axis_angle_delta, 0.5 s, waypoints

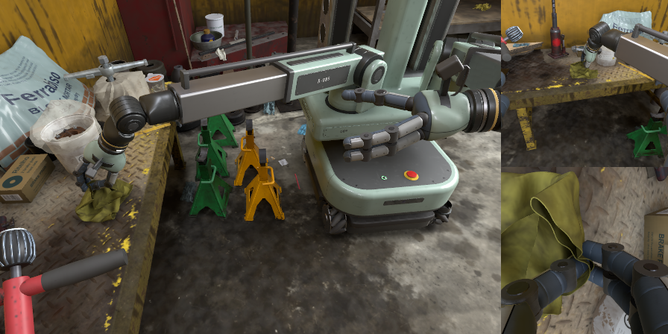R 370 -926 503, 0 -63 -78, -13 -77 62, 0, tips 0 -5 146, 12 5 147, -12 6 148. L 540 -370 759, -27 -95 -18, -96 28 0, 126, tips 0 75 145, 12 -74 147, -12 -74 147. Camera 916 -546 1024, -73 3 -68, 8 100 -4

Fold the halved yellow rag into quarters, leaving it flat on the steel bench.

right position: -0.2 -1.2 -1.6; rotation: -0.73 0.42 0.54 2.5; thumb: 0.0 2.4 -1.4; index: 0.0 -1.8 -1.0; middle: 0.0 -2.0 -1.0
left position: 0.0 0.0 0.0
